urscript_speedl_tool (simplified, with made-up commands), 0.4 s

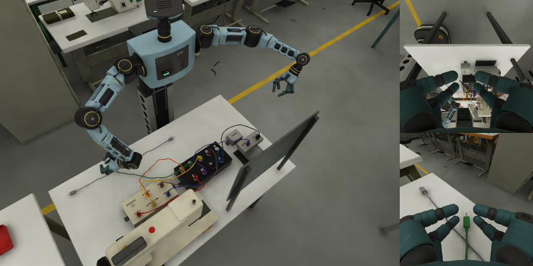R -452 1235 602, -86 50 13, 15 0 99, 20, tips 19 -19 109, 19 18 108, -19 21 131, -19 -21 131. L 519 1052 1006, -39 87 -31, 61 -1 -79, 24, tips 19 20 109, 19 -20 109, -19 -21 131, -19 21 131. Base. Camera 1306, 5 83 56, 100 -6 0

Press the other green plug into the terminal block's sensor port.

right: speedl(in_tool([-0.011, -0.001, 0.011, 0.00, 0.01, -0.01]), a=5)
right: rq_move(208)
right: set_thumb([0.000, 0.000, 0.000])
right: set_index([0.000, 0.000, 0.000])
right: set_middle([0.000, 0.000, 0.000])
right: set_ring([0.000, 0.000, 0.000])
left: speedl(in_tool([0.000, 0.000, 0.000, 0.00, 0.00, 0.00]), a=5)
left: rq_move(202)
left: set_thumb([0.000, 0.000, 0.000])
left: set_index([0.000, 0.000, 0.000])
left: set_middle([0.000, 0.000, 0.000])
left: set_ring([0.000, 0.000, 0.000])
set_base([0.000, 0.000, 0.000])
